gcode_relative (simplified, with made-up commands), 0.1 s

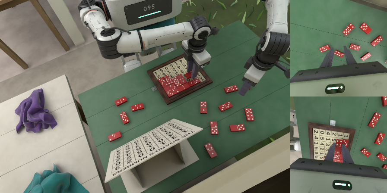R 383 113 838, 0 0 -100, 99 17 0, 26. L 539 279 852, 0 0 -100, 53 -85 0, 41. Base. Camera 834 -146 1574, -48 3 -88, 27 96 -12

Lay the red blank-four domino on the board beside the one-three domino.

T1 G91 G1 X0.0 Y-0.1 Z-4.0 A0.0 B0.0 C0.0 S1.0
